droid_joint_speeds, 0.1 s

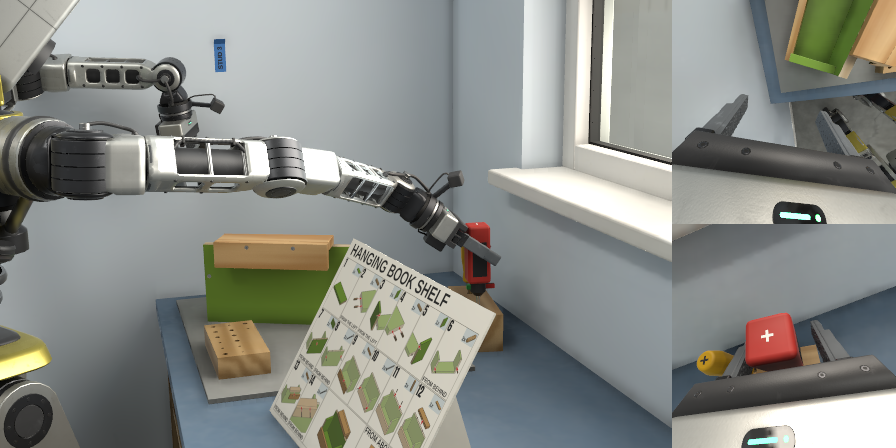R joints 85 29 -117 30 56 -44 -100, 708 -503 174, 56 -61 -57, -74 -67 0, 72. L joints 111 23 -106 79 -78 81 -7, 541 105 292, 17 1 -98, -85 -50 -15, 96. Torso joints 435. Base. Camera -775 -1351 613, 76 61 -22, 62 -78 -3

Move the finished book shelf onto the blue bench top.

[0.16, 0.16, -0.27, 0.51, -0.10, -0.12, 0.39, 0.35, -0.04, 0.02, -0.03, 0.05, -0.04, -0.06, 0.03, 0.13, 0.032, 0.000, 0.000, 0.00]
